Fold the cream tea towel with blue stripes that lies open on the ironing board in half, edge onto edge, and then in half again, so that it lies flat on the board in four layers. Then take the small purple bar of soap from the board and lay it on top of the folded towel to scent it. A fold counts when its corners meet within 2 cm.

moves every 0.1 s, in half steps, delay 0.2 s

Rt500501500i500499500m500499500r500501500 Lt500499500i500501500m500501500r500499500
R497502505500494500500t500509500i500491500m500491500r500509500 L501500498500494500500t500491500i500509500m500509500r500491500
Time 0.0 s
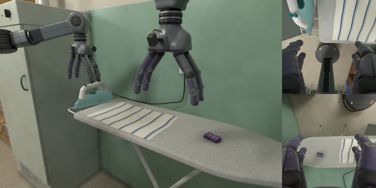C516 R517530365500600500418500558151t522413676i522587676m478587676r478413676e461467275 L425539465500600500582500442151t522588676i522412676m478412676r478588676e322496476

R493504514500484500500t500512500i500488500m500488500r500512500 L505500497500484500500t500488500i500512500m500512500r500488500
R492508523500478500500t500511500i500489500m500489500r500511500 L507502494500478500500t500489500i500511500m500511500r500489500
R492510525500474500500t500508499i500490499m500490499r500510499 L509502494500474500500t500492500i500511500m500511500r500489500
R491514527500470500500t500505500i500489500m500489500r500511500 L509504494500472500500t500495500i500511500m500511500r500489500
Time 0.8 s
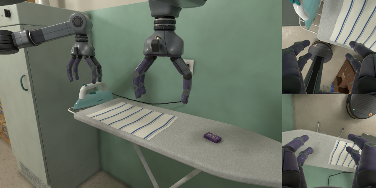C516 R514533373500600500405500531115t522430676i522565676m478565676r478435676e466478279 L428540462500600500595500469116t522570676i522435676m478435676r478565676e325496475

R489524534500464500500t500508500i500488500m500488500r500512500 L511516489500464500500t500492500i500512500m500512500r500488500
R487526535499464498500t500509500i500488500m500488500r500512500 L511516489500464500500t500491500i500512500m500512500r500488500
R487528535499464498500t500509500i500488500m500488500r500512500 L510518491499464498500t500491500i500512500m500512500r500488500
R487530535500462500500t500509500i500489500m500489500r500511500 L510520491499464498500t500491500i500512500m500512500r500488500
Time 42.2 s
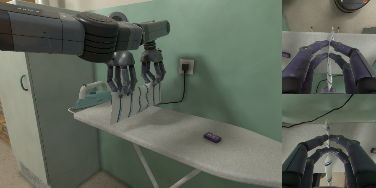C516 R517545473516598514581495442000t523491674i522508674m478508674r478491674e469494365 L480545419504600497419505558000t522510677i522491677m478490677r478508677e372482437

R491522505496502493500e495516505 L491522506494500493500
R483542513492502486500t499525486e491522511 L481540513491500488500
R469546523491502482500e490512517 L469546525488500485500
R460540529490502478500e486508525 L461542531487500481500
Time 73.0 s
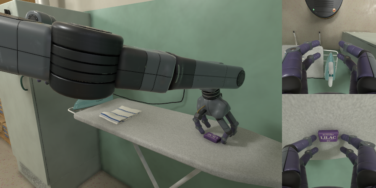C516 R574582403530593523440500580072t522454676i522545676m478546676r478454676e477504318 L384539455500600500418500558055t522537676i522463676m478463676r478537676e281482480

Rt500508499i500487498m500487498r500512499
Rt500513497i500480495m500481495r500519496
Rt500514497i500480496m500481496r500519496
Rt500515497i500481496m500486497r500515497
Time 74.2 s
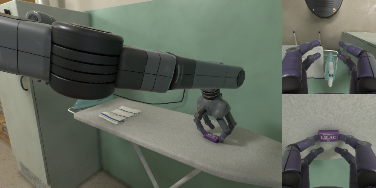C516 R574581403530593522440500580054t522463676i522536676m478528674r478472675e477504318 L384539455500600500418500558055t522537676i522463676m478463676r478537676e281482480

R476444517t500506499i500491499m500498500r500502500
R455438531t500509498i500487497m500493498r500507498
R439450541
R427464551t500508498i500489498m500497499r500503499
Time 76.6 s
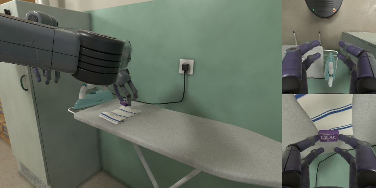C516 R481569467530593522440500580053t522464676i522536676m478524673r478476674e474505345 L384539455500600500418500558055t522537676i522463676m478463676r478537676e281482480

R497544503i500494499m500506501r500494501
R499526498t500504499m500506501r500494501
Ri500495499m500505501r500495501
Rt500504500m500503501r500497501
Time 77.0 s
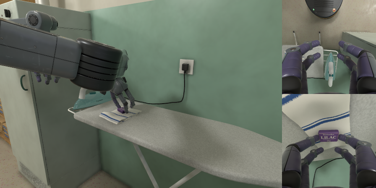C516 R478580469530593522440500580054t522463676i522536676m478528674r478472674e472509349 L384539455500600500418500558055t522537676i522463676m478463676r478537676e281482480

R500500500t500506499i500491498m500498500r500502500
Rt500510498i500486497m500492498r500508498
Rt500505499i500493499m500496499r500504499
Rt500499500i500501500m500502500r500498500
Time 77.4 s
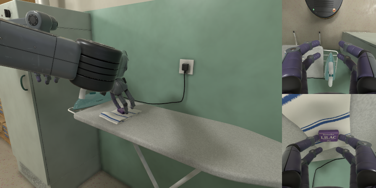C516 R478580469530593523440500580054t522463676i522536676m478530675r478470675e472510349 L384539455500600500418500558055t522537676i522463676m478463676r478537676e281482480

Rt500498500i500502500m500507501r500493501
Rt500497500i500503500m500508501r500492501
Rt500496500i500504500m500507501r500493501
Rt500495500i500505500m500509501r500490501
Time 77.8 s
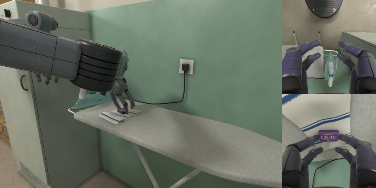C516 R478580469530593523440500580057t522462676i522538676m478531675r478469675e472510349 L384539455500600500418500558055t522537676i522463676m478463676r478537676e281482480

Rt500497500m500508501
Ri500502500
Rr500497500
Rm500502500
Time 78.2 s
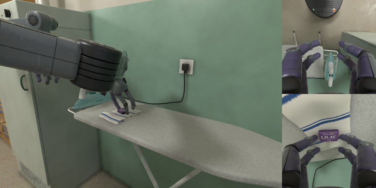C516 R478580469530593523440500580066t522457676i522542676m478540676r478460676e472510349 L384539455500600500418500558055t522537676i522463676m478463676r478537676e281482480

R500498500t500497500i500504500m500505500r500495500
R500494500r500496500
R500476500t500497500i500503500
R500450500e506478500
R497426495e510468497
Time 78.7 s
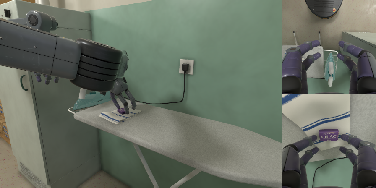C516 R478579469530593523440500580071t522455676i522545676m478545676r478455676e472509349 L384539455500600500418500558055t522537676i522463676m478463676r478537676e281482480

R490412484
R481406474
R474406466
R471418462
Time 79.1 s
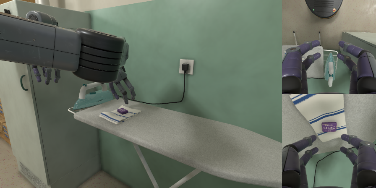C516 R477562467530593523440500580072t522454676i522546676m478546676r478454676e474504347 L384539455500600500418500558055t522537676i522463676m478463676r478537676e281482480

R474434464
R481458474
hold
hold
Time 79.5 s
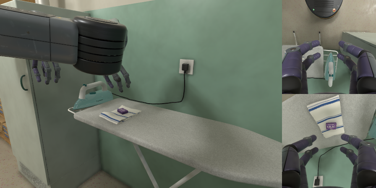C516 R472547459530592523440500580072t522454676i522546676m478546676r478454676e476498342 L384539455500600500418500558055t522537676i522463676m478463676r478537676e281482480

hold
R500500500
hold
hold
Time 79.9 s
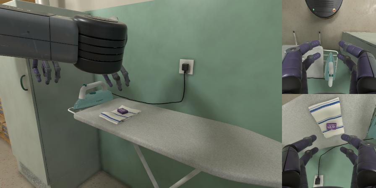C516 R471545458530593523440500580072t522454676i522546676m478546676r478454676e477498341 L384539455500600500418500558055t522537676i522463676m478463676r478537676e281482480

hold
hold
hold
hold
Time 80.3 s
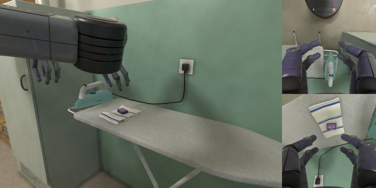C516 R471545458530593523440500580072t522454676i522546676m478546676r478454676e477498341 L384539455500600500418500558055t522537676i522463676m478463676r478537676e281482480

hold
hold
hold
hold
